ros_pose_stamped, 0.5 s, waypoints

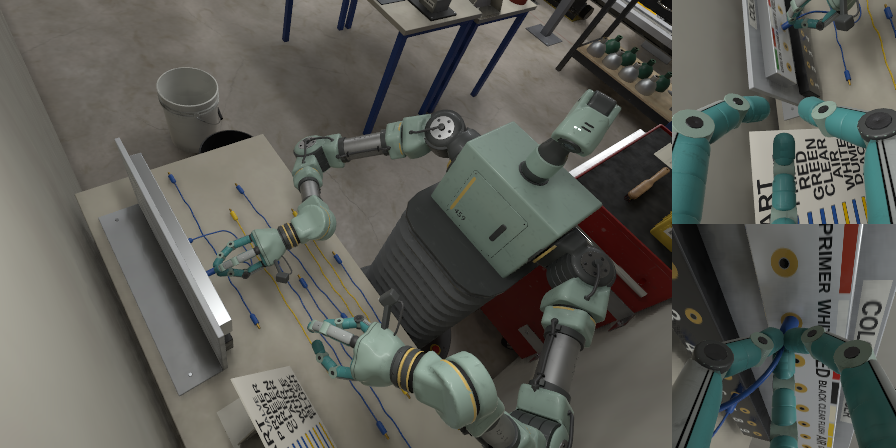R 643 -235 189, 95 -13 -28, 15 -60 78, 2, tips 0 -9 147, 7 4 146, -9 5 147. L 587 37 376, 30 -75 -59, -95 -21 -22, 25, tips 0 21 146, 18 -10 147, -18 -10 146. Base. Camera 788 140 1018, -44 -35 -83, -81 56 20
right_pose: {position: {x: 0.6432, y: -0.2345, z: 0.1892}, orientation: {x: 0.734, y: 0.321, z: 0.512, w: 0.309}}
right_gripper: {position: 0.0025}
right_thumb: {thumb_x: 0.0000, thumb_y: -0.0087, thumb_z: 0.1473}
right_index: {index_x: 0.0074, index_y: 0.0039, index_z: 0.1462}
right_middle: {middle_x: -0.0093, middle_y: 0.0051, middle_z: 0.1472}
left_pose: {position: {x: 0.5872, y: 0.0370, z: 0.3764}, orientation: {x: 0.666, y: -0.594, z: 0.405, w: 0.200}}
left_gripper: {position: 0.0254}
left_thumb: {thumb_x: 0.0000, thumb_y: 0.0208, thumb_z: 0.1463}
left_index: {index_x: 0.0181, index_y: -0.0103, index_z: 0.1466}
left_middle: {middle_x: -0.0178, middle_y: -0.0102, middle_z: 0.1462}
base: {forward: 0.0000, left: 0.0000, turn_left: 0.000}

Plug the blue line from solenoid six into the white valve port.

right_pose: {position: {x: 0.6030, y: -0.2311, z: 0.2092}, orientation: {x: 0.734, y: 0.320, z: 0.512, w: 0.310}}
right_gripper: {position: 0.0268}
right_thumb: {thumb_x: 0.0000, thumb_y: -0.0218, thumb_z: 0.1470}
right_index: {index_x: 0.0181, index_y: 0.0104, index_z: 0.1465}
right_middle: {middle_x: -0.0179, middle_y: 0.0106, middle_z: 0.1466}
left_pose: {position: {x: 0.5874, y: 0.0372, z: 0.3765}, orientation: {x: 0.667, y: -0.593, z: 0.404, w: 0.199}}
left_gripper: {position: 0.0256}
left_thumb: {thumb_x: 0.0000, thumb_y: 0.0217, thumb_z: 0.1465}
left_index: {index_x: 0.0188, index_y: -0.0109, index_z: 0.1471}
left_middle: {middle_x: -0.0192, middle_y: -0.0111, middle_z: 0.1467}
base: {forward: -0.0003, left: 0.0006, turn_left: 0.000}
